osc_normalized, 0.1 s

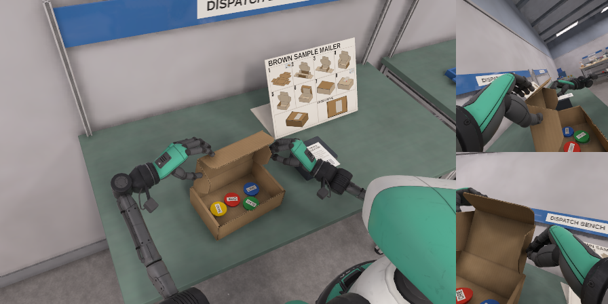R 529 -149 1035, 71 54 -46, 53 1 85, 0, tips 14 46 123, 20 52 126, 5 50 125, -12 51 122, -28 53 109. L 548 79 1105, -12 -82 -56, -18 58 -80, 55, tips 15 -12 124, 21 -81 125, 4 -82 125, -13 -82 122, -28 -84 109. Base. Camera 31 397 1834, 53 -41 -74, -55 -84 7

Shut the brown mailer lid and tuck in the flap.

[-0.003, 0.000, -0.001, 0.000, 0.000, 0.000, 1.00, 0.000, 0.000, 0.000, 0.000, 0.000, 0.000, 0.000, 0.000, 0.000, 0.000, 0.000, 0.000, 0.000, 0.000, 0.000, -0.014, 0.001, -0.007, -0.004, -0.020, 0.000, -0.14, 0.000, 0.000, 0.000, 0.000, 0.000, 0.000, 0.000, 0.000, 0.000, 0.000, 0.000, 0.000, 0.000, 0.000, 0.000, 0.000, 0.000, 0.000]
